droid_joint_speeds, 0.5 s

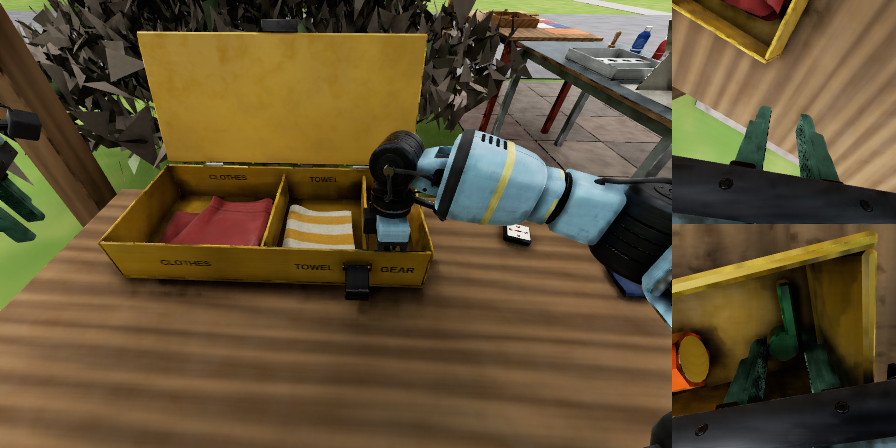R joints 110 36 -82 88 -94 94 -23, 552 -199 31, -10 2 -99, -96 27 10, 33. L joints 124 47 -75 84 84 -99 -54, 609 318 191, 17 0 -99, -99 0 -17, 25. Torso joints 354. Base. Head -14 42. Camera 214 -20 462, 72 -18 -67, -24 -97 0

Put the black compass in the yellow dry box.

[0.00, -0.01, 0.00, -0.02, 0.00, 0.00, -0.01, 0.68, 0.00, 0.00, 0.00, 0.00, 0.00, 0.00, 0.00, 0.77, 0.000, 0.000, 0.000, 0.000, 0.00, 0.00]
